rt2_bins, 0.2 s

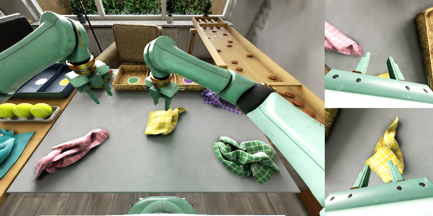R 511 3 855, 0 -1 -100, -59 -81 1, 47. L 516 232 900, 0 0 -100, 77 -63 0, 46. Base. Head 0 52. Camera 217 0 1205, 62 0 -78, 0 -100 0

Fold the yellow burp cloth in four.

0 129 137 121 129 128 157 143 128 134 128 128 128 104 150 128 128 128 128 128
